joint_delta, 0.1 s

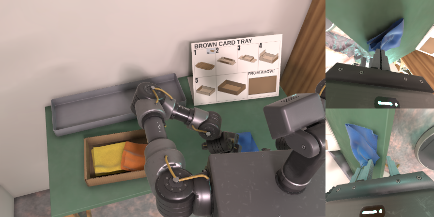R joints 80 13 -133 137 -44 -76 68, 354 -88 32, 51 36 -78, -66 -42 -62, 38. L joints 81 14 -113 124 -41 -46 64, 398 -22 65, 30 -50 -81, 82 -30 49, 2. Torso joints 806. Base. Camera -242 295 1203, 61 -2 -79, -6 -100 -2

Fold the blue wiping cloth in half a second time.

R564405399491514501636500 L506494501501492501514498 T497 B500500500
